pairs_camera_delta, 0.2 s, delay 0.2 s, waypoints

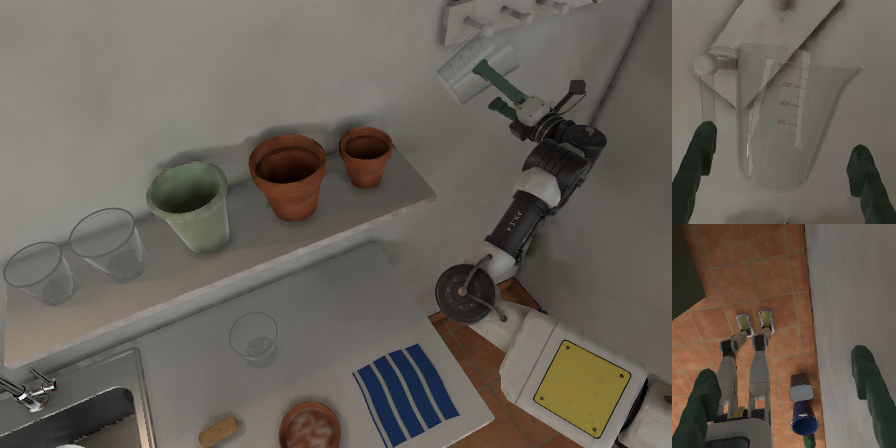R 864 -190 989, 12 75 66, 91 -35 24, 124. L 339 -304 957, -47 -67 58, 51 33 79, 124. Camera 1148, -5 -64 -77

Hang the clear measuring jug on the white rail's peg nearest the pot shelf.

R: position x=+0 y=+0 z=+0 rotation rx=+0.0 ry=+0.1 rz=-0.1 | L: position x=+27 y=+41 z=-27 rotation rx=+5.8 ry=+0.9 rz=+4.8
